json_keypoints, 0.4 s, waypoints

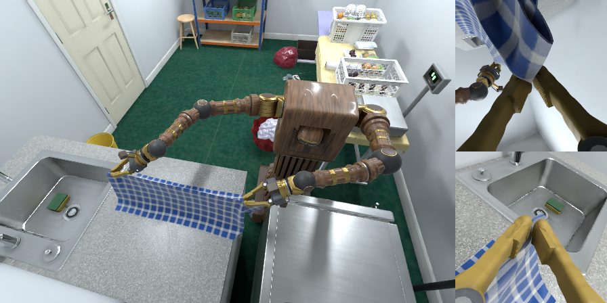R 556 -791 1090, 49 -80 -36, -85 -52 0, 2. L 564 -245 1095, 38 -87 -33, 92 40 0, 2. Camera 876 -213 1796, -58 -17 -79, -23 97 -4
{"right": {"points": [497.3, -695.5, 1132.9, 565.2, -785.4, 1090.1, 546.6, -796.7, 1090.0]}, "left": {"points": [518.4, -141.0, 1134.4, 573.9, -240.5, 1095.1, 554.0, -249.2, 1095.0]}}

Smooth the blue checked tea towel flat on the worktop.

{"right": {"points": [495.7, -719.8, 1191.4, 565.8, -812.0, 1158.6, 548.9, -822.7, 1158.5]}, "left": {"points": [527.1, -165.6, 1195.4, 586.3, -265.2, 1162.6, 568.3, -273.9, 1162.7]}}
